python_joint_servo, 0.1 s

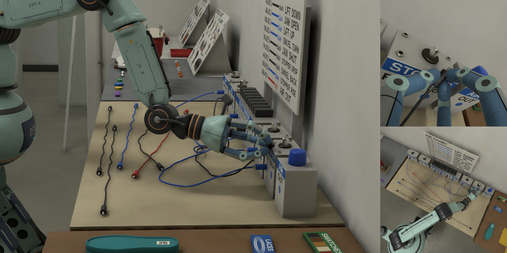R joints 32 61 86 -18 -56 92, 671 -372 900, 94 -29 -16, -26 -95 17, 10, tips 0 -14 147, 11 6 147, -11 7 147. Torso joints 280. Base. Camera 401 -1763 1344, 7 96 -28, 100 -6 2
arm.servo_j([0.557, 1.065, 1.506, -0.314, -0.985, 1.604])
arm.gripper.move(0.010)
arm.move_thumb(0.000, -0.014, 0.147)
arm.move_index(0.011, 0.006, 0.147)
arm.move_middle(-0.011, 0.007, 0.147)
torso.move(0.280)
base.move(0.000, 0.000, 0.000)

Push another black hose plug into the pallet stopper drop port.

arm.servo_j([0.533, 1.044, 1.519, -0.225, -0.931, 1.662])
arm.gripper.move(0.000)
arm.move_thumb(0.000, -0.007, 0.144)
arm.move_middle(-0.008, 0.000, 0.144)
